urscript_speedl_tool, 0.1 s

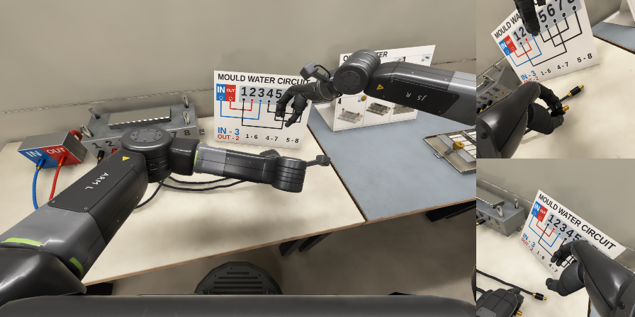R 144 385 454, -32 94 -13, -27 5 96, 34, tips 14 23 125, 24 71 125, 6 72 125, -10 40 66, -21 39 60. L 113 530 348, 8 99 10, 27 7 -96, 13, tips 15 -33 124, 23 -60 125, 7 -60 125, -10 -42 56, -22 -42 51. Base. Head 0 52. Camera 588, 0 79 61, 100 0 0

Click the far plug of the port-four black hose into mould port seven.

speedl(in_tool([0.000, 0.000, 0.000, 0.00, 0.00, 0.00]), a=5) # right
rq_move(166) # right
set_thumb([0.000, 0.000, 0.000]) # right
set_index([0.000, 0.000, 0.000]) # right
set_middle([0.000, 0.000, 0.000]) # right
set_ring([0.000, 0.000, 0.000]) # right
set_little([0.000, 0.000, 0.000]) # right
speedl(in_tool([0.000, 0.000, 0.000, 0.00, 0.00, 0.00]), a=5) # left
rq_move(255) # left
set_thumb([0.000, 0.000, 0.000]) # left
set_index([0.000, 0.000, 0.000]) # left
set_middle([0.000, 0.000, 0.000]) # left
set_ring([0.000, 0.000, 0.000]) # left
set_little([0.000, 0.000, 0.000]) # left
set_base([0.000, 0.000, 0.00])
set_head([0.00, 0.00])
